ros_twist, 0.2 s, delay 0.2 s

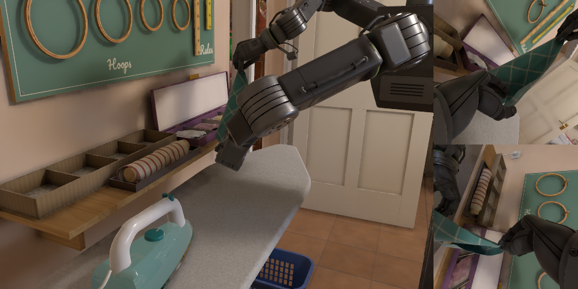R 516 26 1235, 57 -41 -71, 58 81 0, 0, tips 10 37 104, 17 41 105, 2 40 106, -11 38 102, -23 40 92. L 470 63 1056, -28 -96 0, -96 28 0, 26, tips 13 -20 104, 18 -59 105, 3 -59 105, -10 -59 102, -23 -61 91. Base. Camera -1 1079 1366, 47 -83 -30, -87 -50 0

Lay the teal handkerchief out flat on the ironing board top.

right_twist: {linear: {x: 0.000, y: 0.000, z: 0.000}, angular: {x: 0.00, y: 0.00, z: 0.00}}
right_gripper: {position: 0.000}
right_thumb: {thumb_x: 0.000, thumb_y: 0.000, thumb_z: 0.000}
right_index: {index_x: 0.000, index_y: 0.000, index_z: 0.000}
right_middle: {middle_x: 0.000, middle_y: 0.000, middle_z: 0.000}
right_ring: {ring_x: 0.000, ring_y: 0.000, ring_z: 0.000}
right_little: {little_x: 0.000, little_y: 0.000, little_z: 0.000}
left_twist: {linear: {x: 0.000, y: 0.000, z: 0.000}, angular: {x: 0.00, y: 0.00, z: 0.00}}
left_gripper: {position: 0.026}
left_thumb: {thumb_x: 0.000, thumb_y: 0.000, thumb_z: 0.000}
left_index: {index_x: 0.000, index_y: 0.000, index_z: 0.000}
left_middle: {middle_x: 0.000, middle_y: 0.000, middle_z: 0.000}
left_ring: {ring_x: 0.000, ring_y: 0.000, ring_z: 0.000}
left_little: {little_x: 0.000, little_y: 0.000, little_z: 0.000}
cmd_vel: {linear: {x: 0.000, y: 0.000}, angular: {z: 0.00}}
